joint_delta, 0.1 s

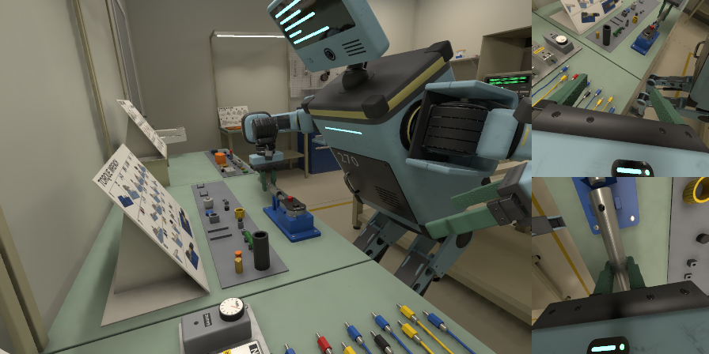R joints 111 57 -81 143 -92 95 -5, 329 -211 60, -3 0 -100, 100 0 -3, 24. L joints 135 127 -89 128 140 -78 -64, 274 405 195, 34 -75 -58, -91 -41 0, 110. Torso joints 332. Base. Camera 631 651 368, -31 -91 -28, -94 34 -6

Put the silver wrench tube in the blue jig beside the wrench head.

R496499497498496500499476
